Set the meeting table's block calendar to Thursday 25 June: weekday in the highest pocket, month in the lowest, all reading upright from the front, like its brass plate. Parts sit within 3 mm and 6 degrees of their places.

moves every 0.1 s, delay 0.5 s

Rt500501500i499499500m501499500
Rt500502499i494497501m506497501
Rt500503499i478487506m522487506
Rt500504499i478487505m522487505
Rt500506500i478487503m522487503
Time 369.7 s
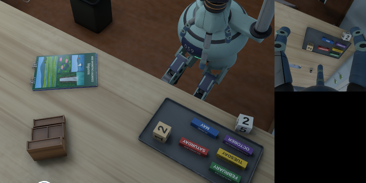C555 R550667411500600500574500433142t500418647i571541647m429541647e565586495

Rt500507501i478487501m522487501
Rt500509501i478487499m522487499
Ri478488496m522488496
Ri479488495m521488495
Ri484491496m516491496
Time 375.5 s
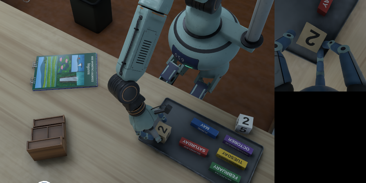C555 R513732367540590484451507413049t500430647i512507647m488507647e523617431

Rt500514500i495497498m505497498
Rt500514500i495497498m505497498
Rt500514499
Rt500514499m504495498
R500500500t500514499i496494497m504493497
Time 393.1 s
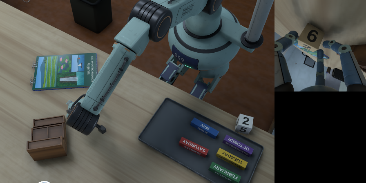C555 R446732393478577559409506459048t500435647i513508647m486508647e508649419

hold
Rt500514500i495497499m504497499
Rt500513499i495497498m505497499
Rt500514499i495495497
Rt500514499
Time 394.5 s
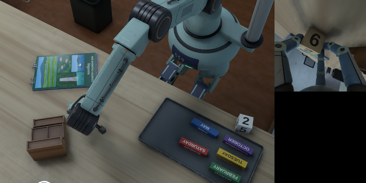C555 R445731393478577559409506459034t500449647i509509647m491508647e508648419

R482482487471503493500
R482488487470502493500
R482491488471502493500
R482492489472502493500
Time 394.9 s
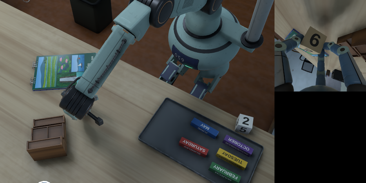C555 R444719391483589542408501460034t500449647i509509647m491508647e508635426

R483494490473502493500
R484494490473502493500
R484495490473502494500
R483496490474502494500
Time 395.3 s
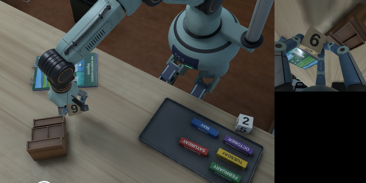C555 R436714385493600502407494465034t500449647i509509647m491508647e505627437

R483497489476502494500
R484498488477502494500
R488505489480502495500
R491511491484501497500
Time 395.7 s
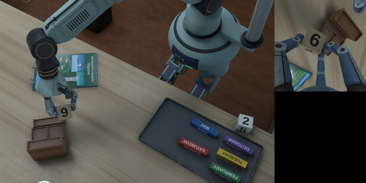C555 R430711379502593464405490471034t500449647i509509647m491508647e499626445

R495515495489501498500
R498515498493501498500
R500510499496500499500
hold
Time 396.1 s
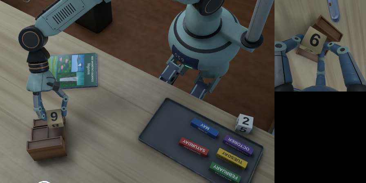C555 R423710373507576436403489477034t500449647i509509647m491508647e493631449

hold
hold
R500504500500500501500
R500508500500500502500
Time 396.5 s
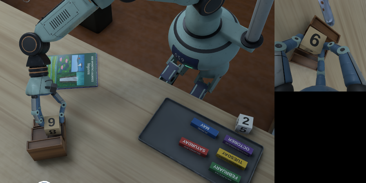C555 R422715372508568427403489479034t500449647i509509647m491508647e489636449

R500508500
R500506500
R500504499
R501502499
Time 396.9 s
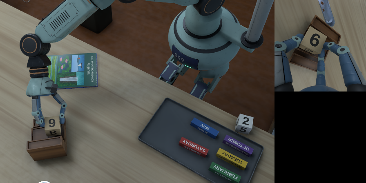C555 R422716372507568427403488479034t500449647i509509647m491508647e489636449

R502501499
R502501499
R500503500500500497500
R498505500499500495500
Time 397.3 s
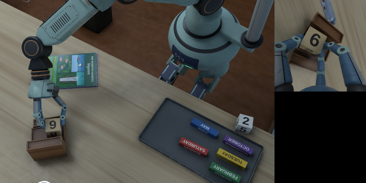C555 R422718372507568427403487479034t500449647i509509647m491508647e489637449

R497506500497500494500
R497505501497500494500
R497505501498500495500
R497504501498500496500
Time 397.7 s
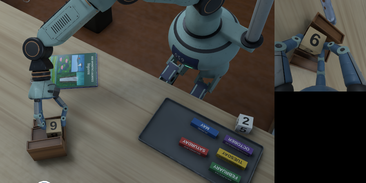C555 R422719371508568427403489479034t500450647i509509647m491509647e489638449

hold
R499502500
hold
hold
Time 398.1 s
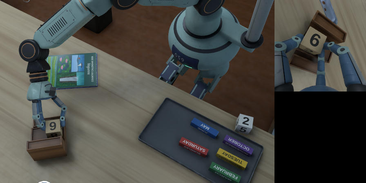C555 R421721372514565425402496479034t500450647i508509647m491509647e485644449

Rt500489499i503502500m497502500
hold
Rt500489499i503502500
Rt500491499i504501500m496501500
Rt500495500i505500500m496500500
Rm496500499
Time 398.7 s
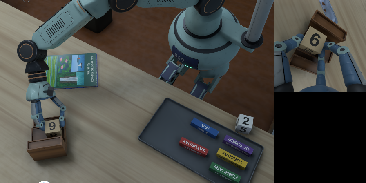C555 R421722372515564424402498479034t500449647i508509647m492508647e485646450

Ri503499500
Rt500501500m498500500
hold
hold
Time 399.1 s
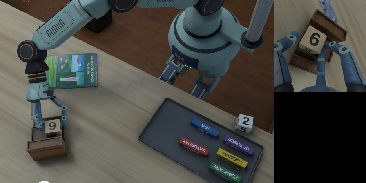C555 R421722372515564424402498479048t500435646i512511647m488510647e485646450

R499490503
R500480506
R506472509
R515470508501500499500
R531477501503498497500
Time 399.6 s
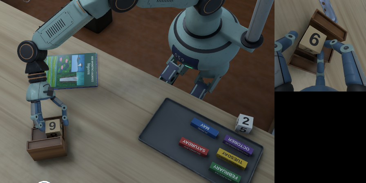C555 R421722372515564424402498479052t500435646i516510647m484510647e485646450

R546489493505496496500
R553497487506495496500
R554500485506494496500
R554502485505492497500
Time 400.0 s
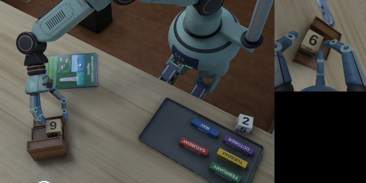C555 R424711375515564424402498479052t500435646i516510647m484510647e488636452

R556503486505491498500
R556501486505491499500
R556500486505491500500
R556500487505491500500
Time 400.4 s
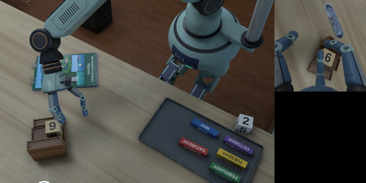C555 R445709370523568431404505473052t500435646i516510647m484510647e499624448

R556500489505490501500
R556500492505489501500
R557500495504489502500
R558500498504489502500
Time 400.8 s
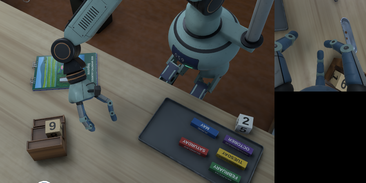C555 R470709364532572439408508462052t500435646i516510647m484510647e509616445

R559499500503489502500
R558498501503489502500
R557498503503488503500
R557498505502487503500
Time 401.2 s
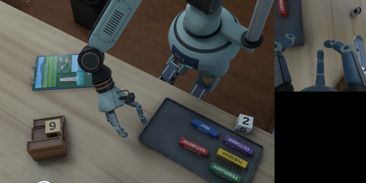C555 R495710360539577449415509449052t500435646i516510647m484510647e519610442

R557499507502487503500
R556500510502487503500
R556500511501487503500
R556499512501486502500
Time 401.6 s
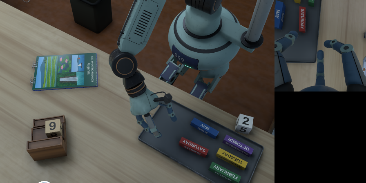C555 R520709361543581460424508436052t500435646i516510647m484510647e530604443

R556497512500485502500
R556498512500485502500
R555500512500485502500
R553503511500486501500
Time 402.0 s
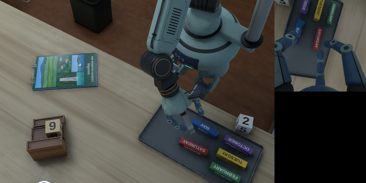C555 R545709365545584470437506422052t500435646i516510647m484510647e539599445

R549505509500487500500
R538513506501490499500
R525521502502494499500
R514523500
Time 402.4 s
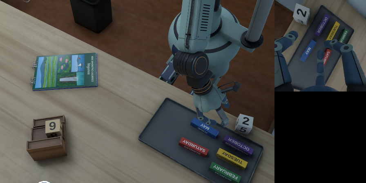C555 R570709370547586481456504410052t500435646i516510647m484510647e547596446

R507520500501499500500
R502511500
hold
hold
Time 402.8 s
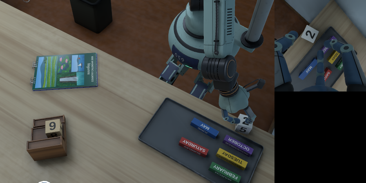C555 R587714373549587489469505405052t500435646i516510647m484510647e551599441

R500500500
Rt500497500i497498500m504497500
hold
Rt500497500i497498500
